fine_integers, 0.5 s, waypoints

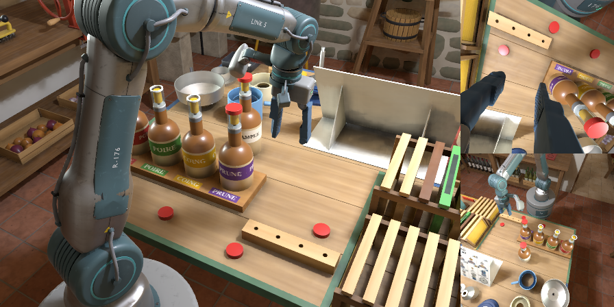R 409 -319 261, 3 8 -100, 36 93 9, 54. Base. Camera -410 -292 829, 79 9 -61, 8 -100 -4
40881,-31942,26087,5674,30702,1367,5445,0,0,0

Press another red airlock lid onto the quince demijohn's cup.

34950,-39991,16450,5689,30721,1231,5445,-2,-26,2
